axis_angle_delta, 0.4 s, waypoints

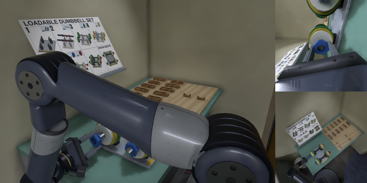R 513 -97 86, 1 -100 -1, -34 1 -94, 46. Base. Camera 32 302 517, 53 -76 -37, -83 -56 -3

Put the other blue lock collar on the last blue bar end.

position: -0.1 -0.9 0.1; rotation: -0.34 0.36 -0.87 0.4; gripper: 3.7
base: 0.0 0.0 0.0
